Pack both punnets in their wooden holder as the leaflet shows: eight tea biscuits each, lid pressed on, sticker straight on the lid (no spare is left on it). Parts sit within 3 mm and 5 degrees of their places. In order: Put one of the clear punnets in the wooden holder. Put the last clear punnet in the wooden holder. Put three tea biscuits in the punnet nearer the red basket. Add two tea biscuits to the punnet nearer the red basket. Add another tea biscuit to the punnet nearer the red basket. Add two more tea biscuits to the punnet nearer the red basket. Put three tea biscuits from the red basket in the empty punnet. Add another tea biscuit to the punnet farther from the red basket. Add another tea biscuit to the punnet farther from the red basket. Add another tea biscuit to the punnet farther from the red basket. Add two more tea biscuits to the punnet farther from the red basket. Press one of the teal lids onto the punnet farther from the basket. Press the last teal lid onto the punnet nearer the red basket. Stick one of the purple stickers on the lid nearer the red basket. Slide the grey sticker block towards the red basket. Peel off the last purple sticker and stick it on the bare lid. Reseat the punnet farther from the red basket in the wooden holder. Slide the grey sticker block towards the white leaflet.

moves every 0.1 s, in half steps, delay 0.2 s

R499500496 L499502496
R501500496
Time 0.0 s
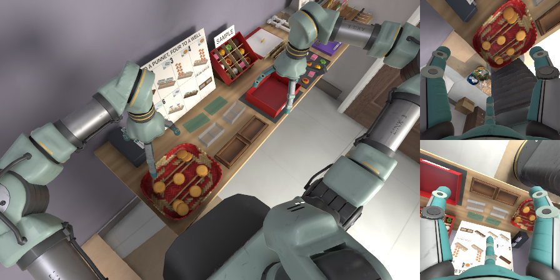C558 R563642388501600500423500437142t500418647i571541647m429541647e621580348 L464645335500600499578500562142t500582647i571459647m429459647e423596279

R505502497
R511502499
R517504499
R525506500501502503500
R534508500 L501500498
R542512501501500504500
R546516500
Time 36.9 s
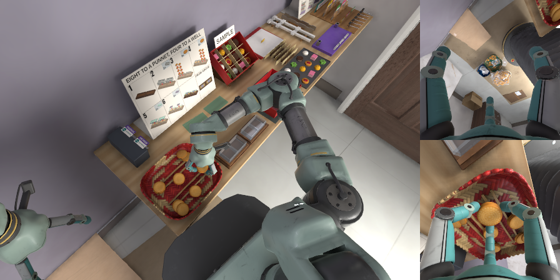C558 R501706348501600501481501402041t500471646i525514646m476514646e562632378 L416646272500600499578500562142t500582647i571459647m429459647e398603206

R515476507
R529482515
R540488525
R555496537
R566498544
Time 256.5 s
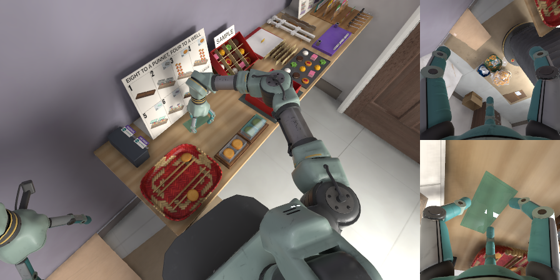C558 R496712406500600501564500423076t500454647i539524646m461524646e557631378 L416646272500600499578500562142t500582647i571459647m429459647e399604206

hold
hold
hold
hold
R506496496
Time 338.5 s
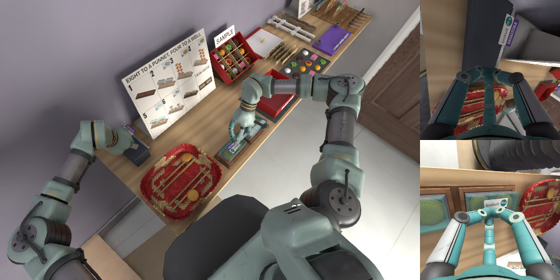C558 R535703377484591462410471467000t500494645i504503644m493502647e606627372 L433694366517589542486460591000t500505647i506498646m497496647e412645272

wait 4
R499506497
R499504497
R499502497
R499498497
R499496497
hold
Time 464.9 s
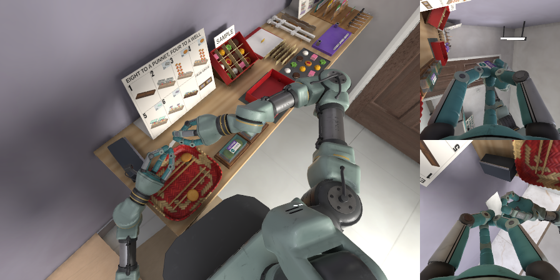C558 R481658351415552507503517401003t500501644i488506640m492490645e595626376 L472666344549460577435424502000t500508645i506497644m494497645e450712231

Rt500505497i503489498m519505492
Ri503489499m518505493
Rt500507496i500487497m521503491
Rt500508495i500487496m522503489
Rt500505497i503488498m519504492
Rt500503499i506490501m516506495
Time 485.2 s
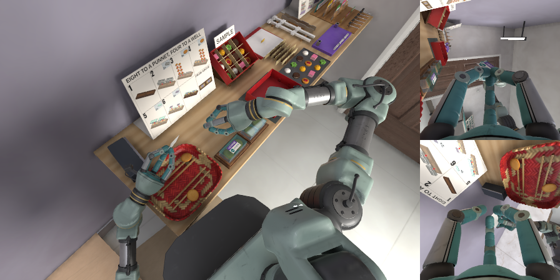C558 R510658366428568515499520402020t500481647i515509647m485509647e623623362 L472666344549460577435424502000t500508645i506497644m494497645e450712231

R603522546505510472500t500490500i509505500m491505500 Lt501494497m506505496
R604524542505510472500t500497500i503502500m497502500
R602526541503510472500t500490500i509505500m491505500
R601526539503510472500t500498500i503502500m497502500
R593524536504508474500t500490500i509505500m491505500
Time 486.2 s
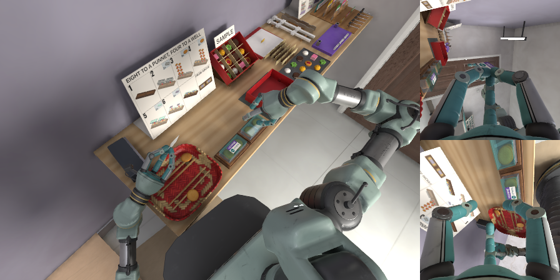C558 R548667382457587525495525403059t500462647i532519647m468519647e639628347 L472666344549460577435424502000t500508645i506497644m494497645e450712231

hold
R508502502
R503502499m497502499
hold
hold
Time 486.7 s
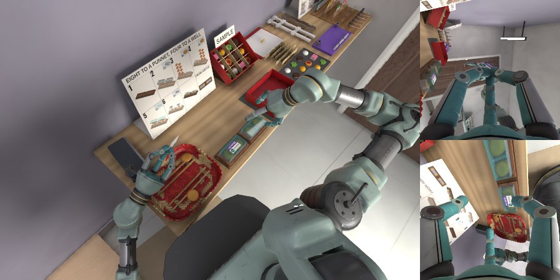C558 R552668384460588526495526403089t500447647i545526647m454526646e641629346 L472666344549460577435424502000t500508645i506497644m494497645e450712231

L501502498
L501502498501498503500
L503504499502498507500
L503504499503498511500
L502504501503496518500
L504504501503496522500
L506506502504494527500
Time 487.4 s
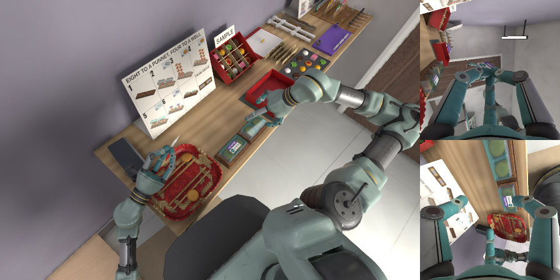C558 R552668384460588526495526403089t500447647i545526647m454526646e641629346 L473666344550461578438421501000t500508645i506497644m494497645e450712231

L508506502505494531500
L507508504505494535500
L507508504508496540500
L509508505509496543500
L509508505511496545500
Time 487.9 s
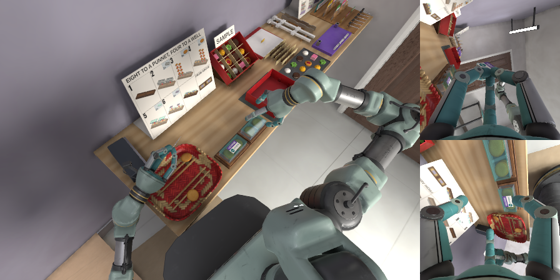C558 R552668384460588526495526403089t500447647i545526647m454526646e641629346 L474668345554470579455411496000t500508645i506497644m494497645e445709232

L509510505510496547500
L508510507510498547500
L508510507510500547500
L510510507511500545500
L511510506513502546500
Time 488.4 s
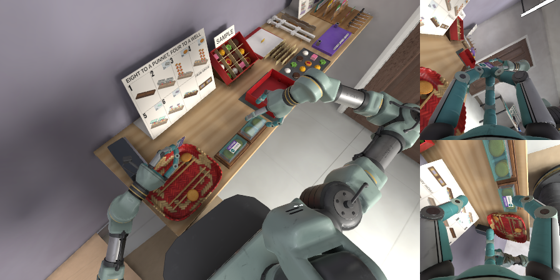C558 R551668384460588526495526403089t500447647i545526647m454526646e641629346 L476670347560483578488401488000t500508645i506497644m494497645e435703235

L511510506513502546500
L508508507513504546500
L510508507513504546500
L510508507513506546500
L508508507514506547500
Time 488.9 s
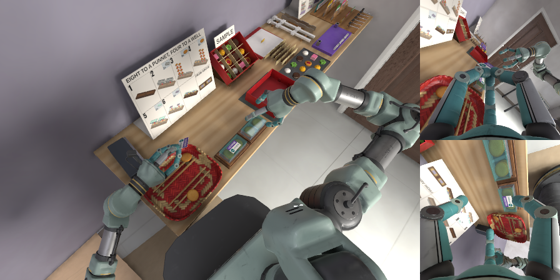C558 R551668384460588526495526403089t500447647i545526647m454526646e641629346 L478672349565497576519404480000t500508645i506497644m494497645e428697238

L508510507514508547500
L511510506514510547500
L511510506515510545500
L511508506515512545500
L510508507515514545500
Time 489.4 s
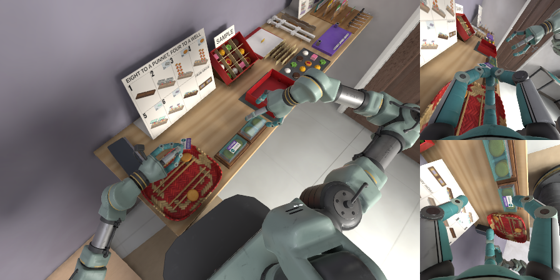C558 R551668384460588526495526403089t500447647i545526647m454526646e641629346 L480674351568510573546417469000t500508645i506497644m494497645e422690243

L510508507515514545500
L510510507516516543500
L510510507516516543500
L510510507514518542500
L510508507514518542500
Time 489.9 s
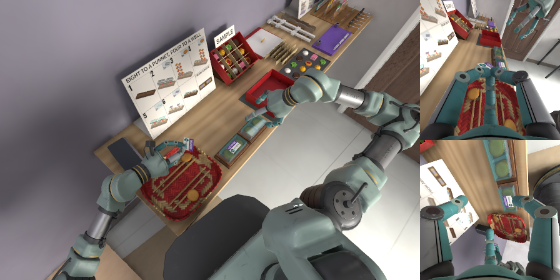C558 R552668384460588526495526403089t500447647i545526647m454526646e641629346 L483676352569524568564438456000t500508645i506497644m494497645e418683249

L511508506514520540500
L511508506516520541500
L510508507517522539500
L510510507517522539500
L510510507515524538500
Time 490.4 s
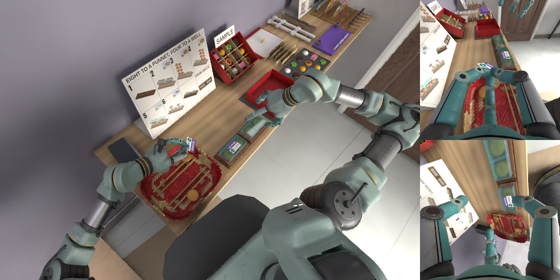C558 R552668384460588526495526403089t500447647i545526647m454526646e641629346 L485678354570536562572462441000t500508645i505497644m494497645e415674256

L511510506515524538500
L511508506515526538500
L511508506514526536500
L511506506513524531500
L509508505512522529500t501495497m507504496
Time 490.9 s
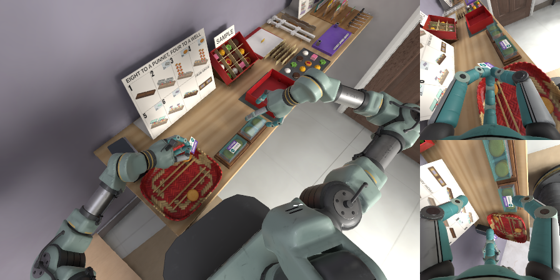C558 R552668384460588526495526403089t500447647i545526647m454526646e641629346 L487680356568548555567488427000t500508645i505497644m494497645e414666263

L507506504511520525500
L505506504510518522500
L506504502507516517500
L504504501506512514500
L503504499503508509500
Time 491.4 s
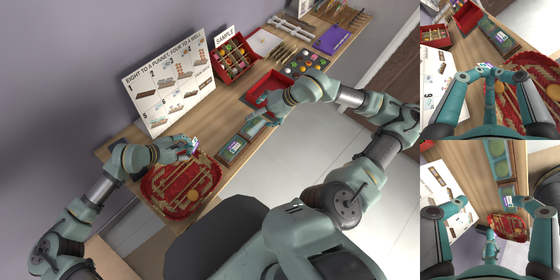C558 R552668384460588526495526403089t500447647i545526647m454526646e641629346 L488681357567556549557504418000t500508645i505497644m494497645e414660268

L503504499503506505500
L501502498
hold
hold
hold
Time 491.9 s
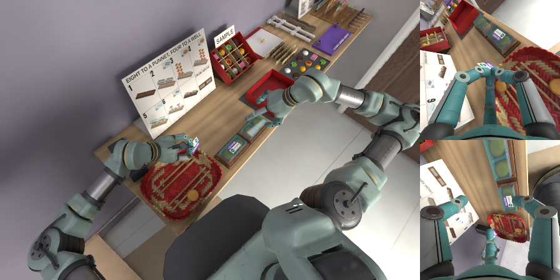C558 R552668384460588526495526403089t500447647i545526647m454526646e641629346 L488681357566558547553508416000t500508645i505497644m494497645e415659269

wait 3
L499500496
hold
hold
B500497497
B502488490
L503502499 B503475479
R507506504500500500500 L507504504499500502500 B504462469
R510508507 B505453461
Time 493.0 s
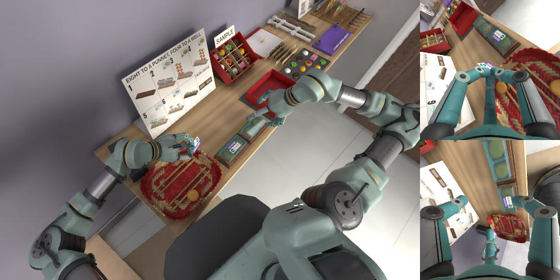C558 R556668385461588527493526404089t500447647i545526647m454526646e647629346 L492681360568557546551508415000t500508645i505497644m494497645e419659276

L510502503 B506447456
B506445454
B506447456
B505452460
B504461467
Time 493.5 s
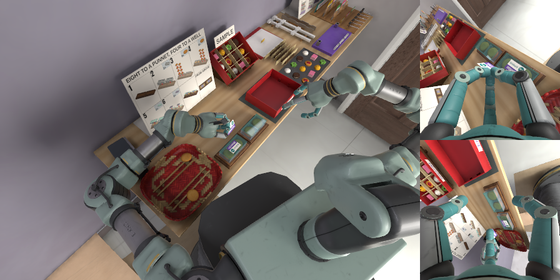C558 R593669398465588531480526405089t500447647i545526647m454526646e675629346 L527681382573559536539508408000t500508645i505497644m494497645e439659306

B503472476
B502485488
hold
hold
hold
